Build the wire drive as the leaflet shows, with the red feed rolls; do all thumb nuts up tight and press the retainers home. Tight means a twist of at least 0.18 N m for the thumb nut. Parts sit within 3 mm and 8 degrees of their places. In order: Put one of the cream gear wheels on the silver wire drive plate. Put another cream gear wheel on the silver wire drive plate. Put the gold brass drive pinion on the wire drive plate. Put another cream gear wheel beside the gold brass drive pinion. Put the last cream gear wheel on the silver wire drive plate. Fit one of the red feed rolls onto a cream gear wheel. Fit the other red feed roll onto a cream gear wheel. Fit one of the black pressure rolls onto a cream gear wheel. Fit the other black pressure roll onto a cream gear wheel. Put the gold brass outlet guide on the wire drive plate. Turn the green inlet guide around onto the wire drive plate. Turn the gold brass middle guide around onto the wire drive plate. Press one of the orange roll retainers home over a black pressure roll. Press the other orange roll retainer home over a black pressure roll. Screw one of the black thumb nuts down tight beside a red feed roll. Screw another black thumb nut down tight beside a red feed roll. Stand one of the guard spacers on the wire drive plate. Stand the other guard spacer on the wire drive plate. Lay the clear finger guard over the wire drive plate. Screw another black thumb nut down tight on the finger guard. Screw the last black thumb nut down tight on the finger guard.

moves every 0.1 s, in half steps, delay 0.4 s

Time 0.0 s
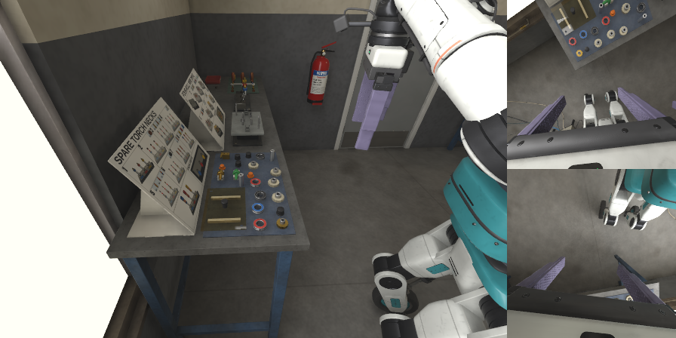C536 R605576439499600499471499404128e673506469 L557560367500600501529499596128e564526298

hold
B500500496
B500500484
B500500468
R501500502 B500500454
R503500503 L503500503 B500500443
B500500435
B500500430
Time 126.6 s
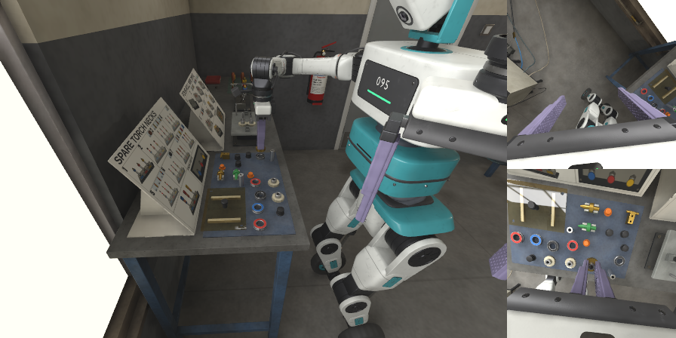C536 R505607434500600501494499600015e533553503 L548559294499600500416499555128e607526260

R477490599
R476490597
R478492596
R482494598503504500500
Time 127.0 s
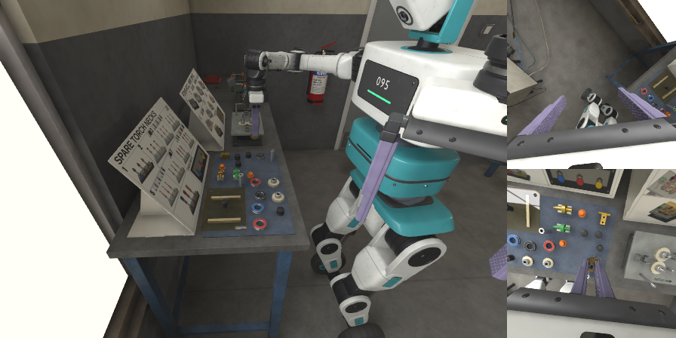C536 R500606455500600501494499600015e545551515 L548559294499600500416499555128e607526260

R489494600501506502500e539484522
R500496598500508500500
R508498592500510500500
R512500581503510500500
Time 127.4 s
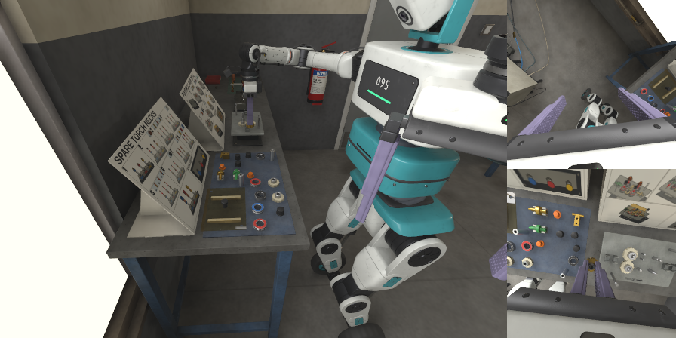C536 R495604476500600501494499600015e554549522 L548559294499600500416499555128e607526260

R509500568503510500500
R507500553500508500500
R506504542500506500500
R504514527
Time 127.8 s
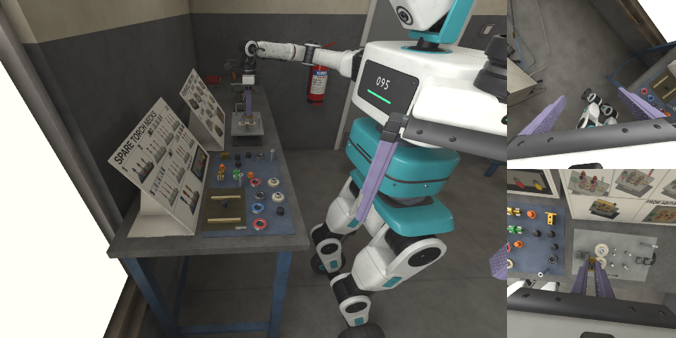C536 R494603497501600500500500600015e563546526 L548559294499600500416499555128e607526260

R503522516503502500500
R501520507
R500514500
R502508499
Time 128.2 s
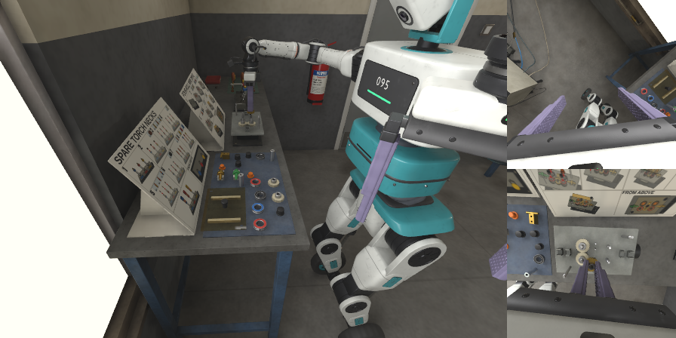C536 R496603510500600501506499600015e568545528 L548559294499600500416499555128e607526260

hold
hold
hold
R499502498
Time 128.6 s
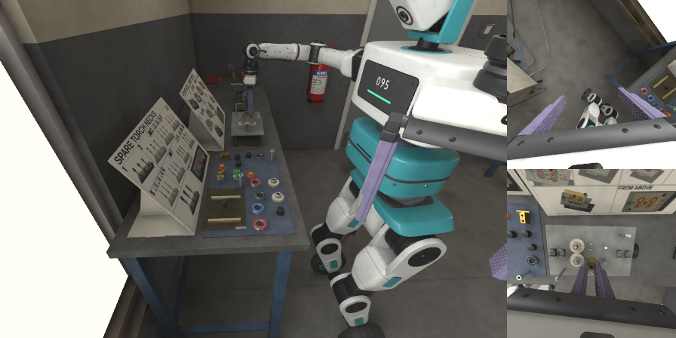C536 R496608512500600502507498600015e569546529 L548559294499600500416499555128e607526260

R497504497
R497508497
R499510496
R500508497
R499506498
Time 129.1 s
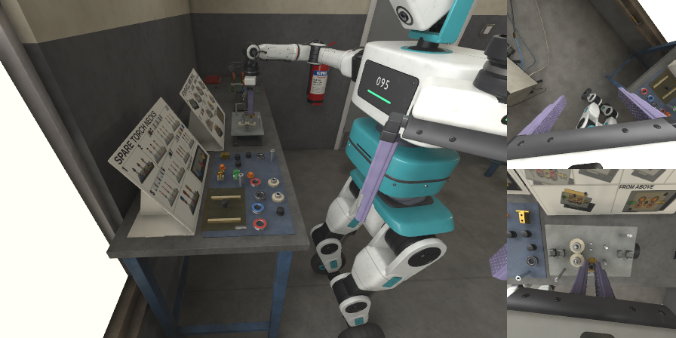C536 R496608512500600502507498600015e569546529 L548559294499600500416499555128e607526260

hold
hold
hold
R501498502
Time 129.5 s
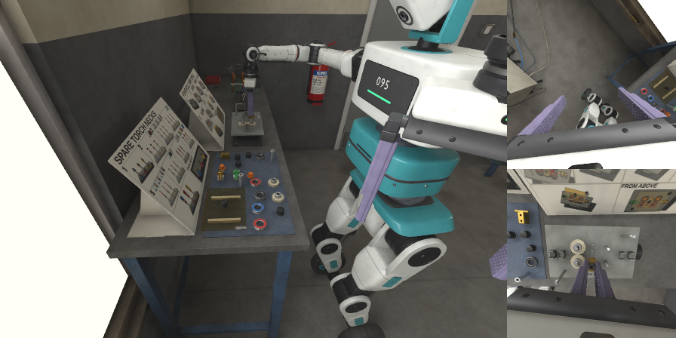C536 R496610511500600502507498600015e569546529 L548559294499600500416499555128e607526260

R503500503
R501502502
R500504500
R500506500
R500508500
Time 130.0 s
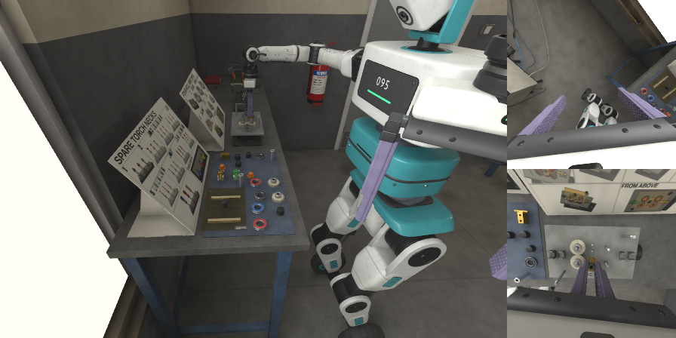C536 R496610511500600502507498600015e569546529 L548559294499600500416499555128e607526260

R500510500
R498512501
R498512501
R500512500498500501500
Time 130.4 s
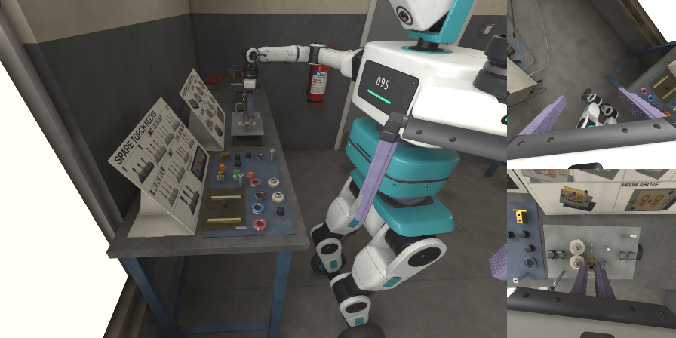C536 R496611511500600502507498600015e569546529 L548559294499600500416499555128e607526260

R500510500
R500508500
hold
hold
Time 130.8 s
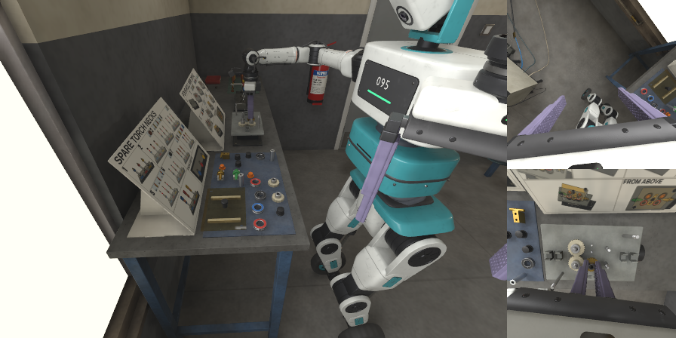C536 R496614511500600502507498600015e569546529 L548559294499600500416499555128e607526260

hold
R500500500500500500515
R500500500500500500509
hold
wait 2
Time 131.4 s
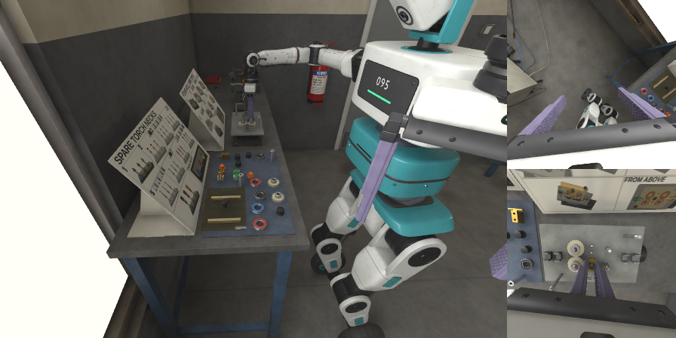C536 R496616511500600501507499600015e569547529 L548559294499600500416499555128e607526260

hold
hold
hold
hold
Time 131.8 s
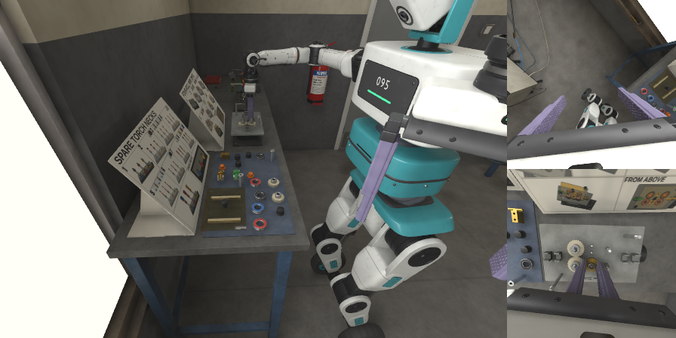C536 R496616511500600501507499600024e569547529 L548559294499600500416499555128e607526260

R500494500
R500484500
R500470500
R501462494
R498462476
R495470453500498500500
R493484431
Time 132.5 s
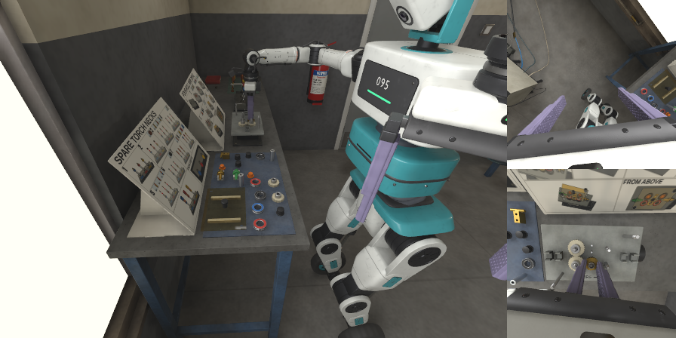C536 R496613511500600501507499600024e569546529 L548559294499600500416499555128e607526260

R493494418500498497500
R496500410499496498500
R501504403500496500504e462502482
R514508401500496500500
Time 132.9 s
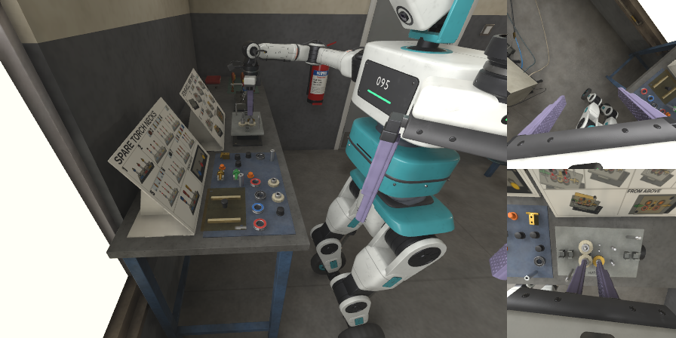C536 R495606504499600501507499600024e568546528 L548559294499600500416499555128e607526260

R524510400500496500503
R531514402499496498500
R532514404499496498500
R532516404
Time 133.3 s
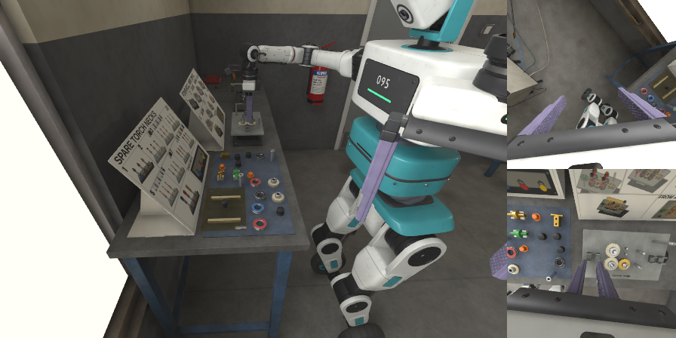C536 R495606484500600502504498600026e559547525 L548559294499600499417499555128e607525260

R533518401497496500500e455512467
R530518401497496500505
R528516402500496500503
R530514403500496500500
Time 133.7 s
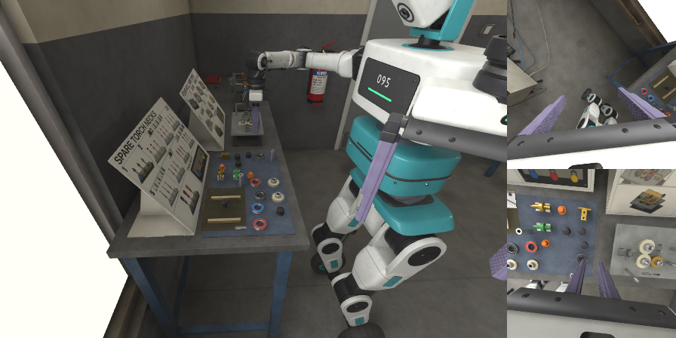C536 R502609463500600502501498600027e552550520 L548559294499600500416500555128e607525259

R530514403
R528516405497496500500
R527516410
R524518421500498500500
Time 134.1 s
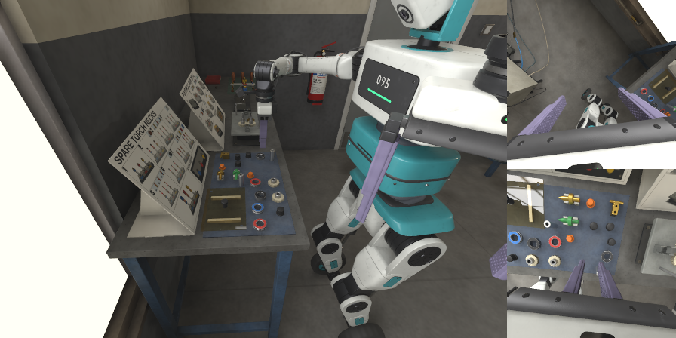C536 R509613441500600502498498600032e541553511 L548559294499600500416499555128e607525260

R522526435500498500500e471512446
R514540457
R508550478497498500506
R504548492
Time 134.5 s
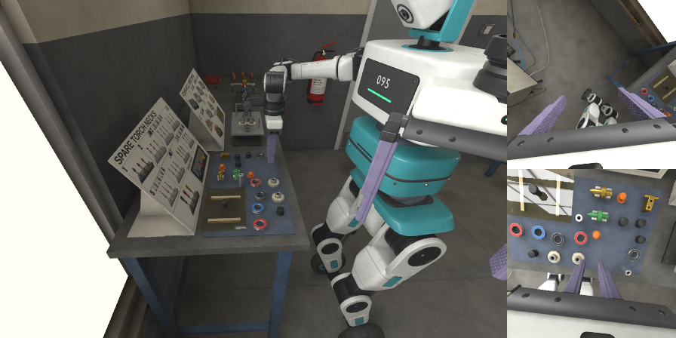C536 R515616421500600502496498600030e530558497 L548559294499600499416499555128e607525260

R500540497
R500532500500500500497
R501528502
R500522500
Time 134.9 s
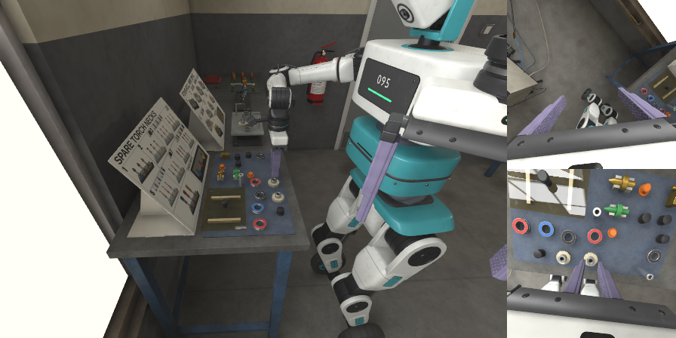C536 R518625413500600501495499600034e526562488 L548559294499600500416499555128e607525260

R500516500
R500508500
hold
hold
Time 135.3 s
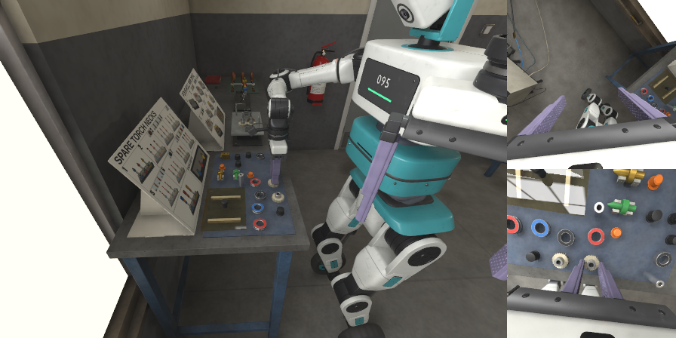C536 R518632413501600502495498600033e527566488 L548559294499600500416499555128e607525260

R500500500500500500494
hold
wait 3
R500500500500500500494
hold
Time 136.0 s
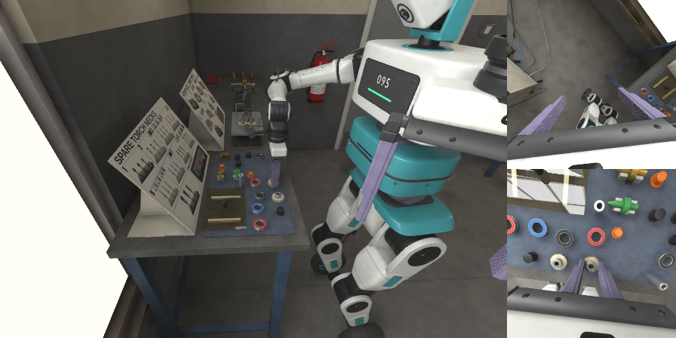C536 R518634413501600501495499600033e527567488 L548559294499600500416499555128e607525260

R500500500500500500494
hold
R500500500500500500494
hold
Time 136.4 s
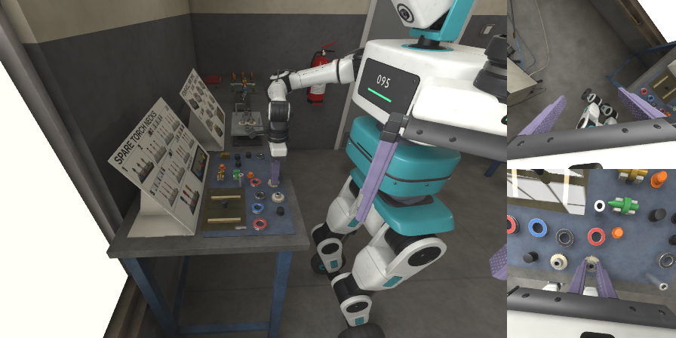C536 R518634413501600501495499600022e527567488 L548559294499600500416499555128e607525260

hold
R500494500
R500486500
R498474501
R498464501
R500450500
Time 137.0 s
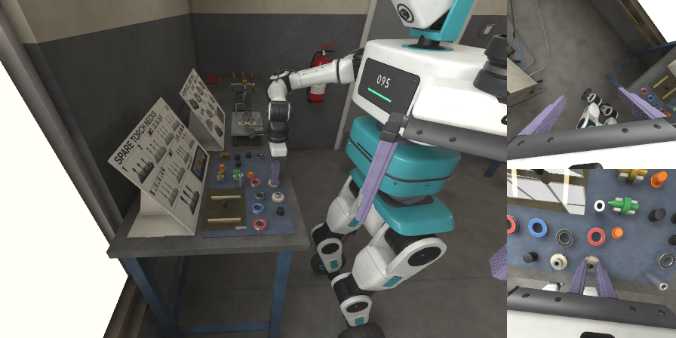C536 R518634413501600501495499600021e527567488 L548559294499600500416499555128e607525260

R500438503
R494432518
R485432538500500500500
R476452566
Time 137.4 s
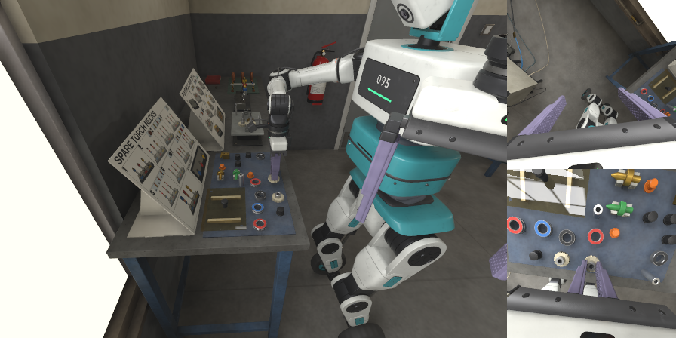C536 R518627413500600501495499600021e527565488 L548559294499600500416499555128e607525260

R471474588
R466484595
R464486594
R468486593
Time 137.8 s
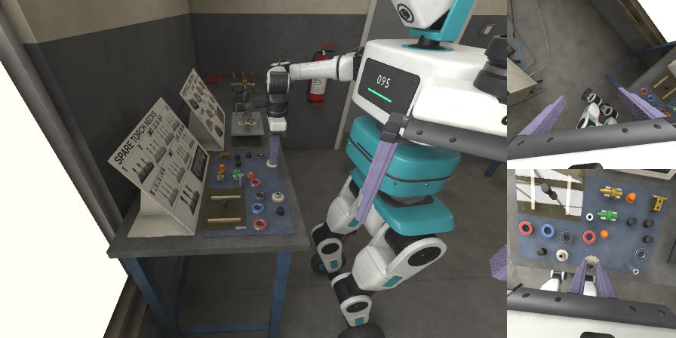C536 R515613419500600501495499600021e527558491 L548559294499600500416499555128e607525260

R471486594
R472486595
R471484594
R469486595
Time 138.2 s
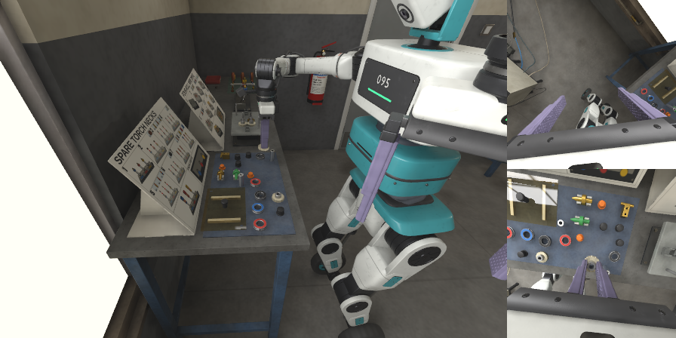C536 R508609440501600501495499600021e536554507 L548559294499600500416499555128e607525260

R468486596
R468486596
R468486596
R473488597
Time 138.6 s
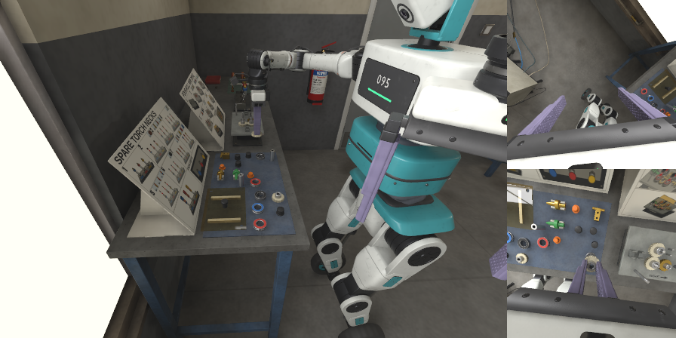C536 R502606460501600501495499600021e547550517 L548559294499600500416499555128e607525260

R482492598501502502500
R495496598
R504500597501504502500
R510498595
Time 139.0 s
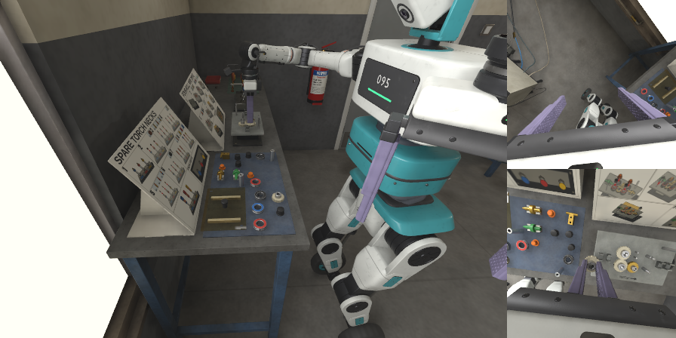C536 R495603481501600501495499600021e555548522 L548559294499600500416499555128e607525260

R511496589502504499500
R508498573
R505502560501502502500
R504506543501502502500
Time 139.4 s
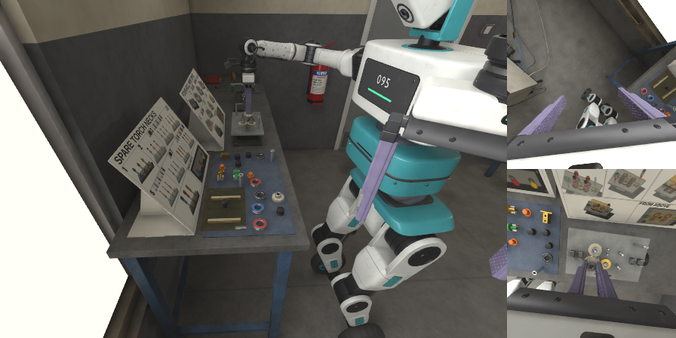C536 R494603503500600501497499600021e563546526 L548559294499600500416499555128e607525260

R503510529
R500514516
R499514506
hold
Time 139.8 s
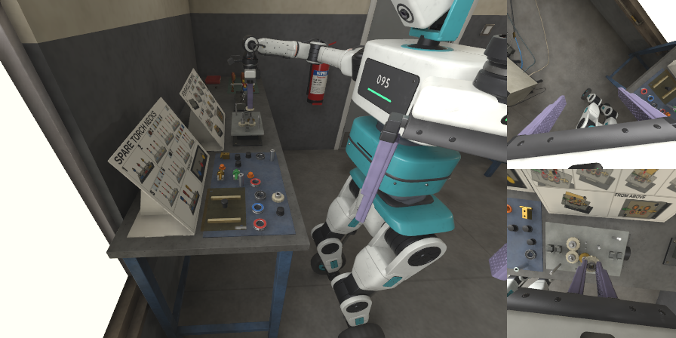C536 R495603518500600501499499600021e569545529 L548559294499600500416499555128e607525260

hold
hold
R500502500
R501506502
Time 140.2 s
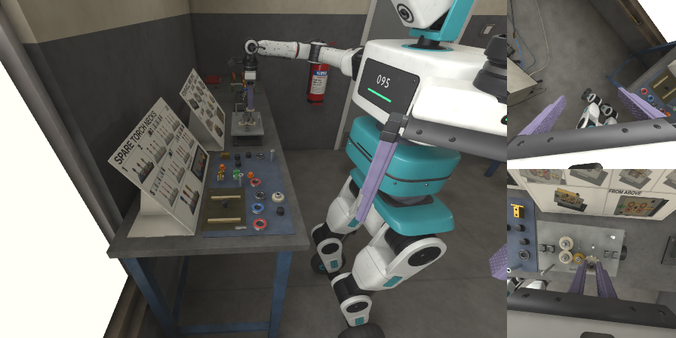C536 R495605521500600501499499600021e570545529 L548559294499600500416499555128e607525260

R501514502
R501518502
R501520502
R503520500
R502520499
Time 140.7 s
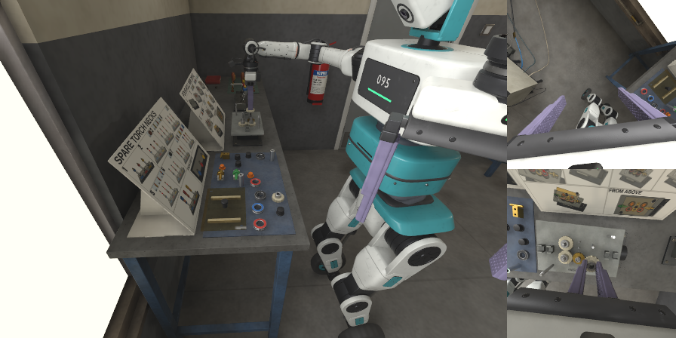C536 R496606521500600501499499600021e570545529 L548559294499600500416499555128e607525260

R500520500
R500520500
R499518498
R499514498
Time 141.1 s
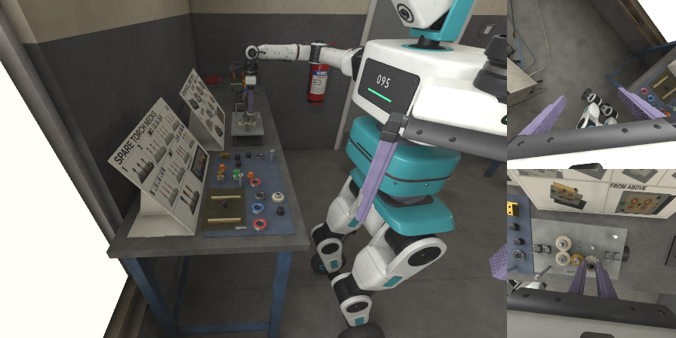C536 R496611521500600501499499600021e571545529 L548559294499600500416499555128e607525260

R500510500
hold
hold
hold
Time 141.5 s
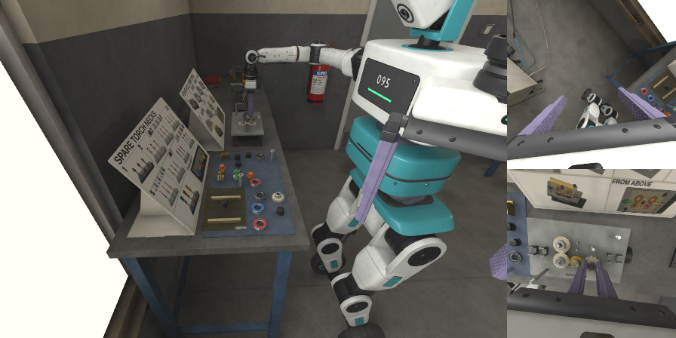C536 R496615521500600501499499600021e571546529 L548559294499600500416499555128e607525260

R500500500500500500514
R500500500500500500509
hold
hold
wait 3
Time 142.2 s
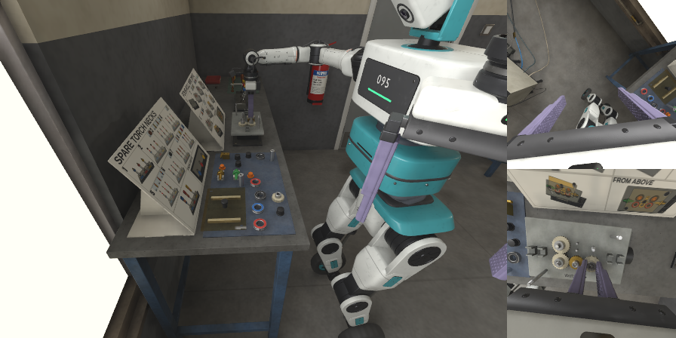C536 R496616521500600501499499600021e571546529 L548559294499600500416499555128e607525260

hold
R500494500
R500486500
R499472498
R499462496
R495462478
